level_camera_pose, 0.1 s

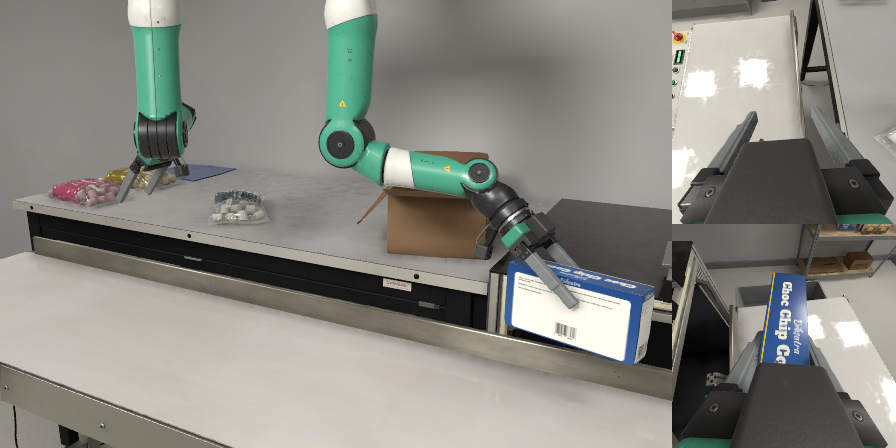R 373 378 939, 55 63 -55, -70 0 -71, 54. L -480 342 1509, -55 78 31, 48 0 88, 80. Base. Camera 581, 0 27 96, 100 1 0
R593595485555563445430500429054 L380585627445578531548500588080 B500500500

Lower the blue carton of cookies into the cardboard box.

R593590485555563445430500429053 L380581627
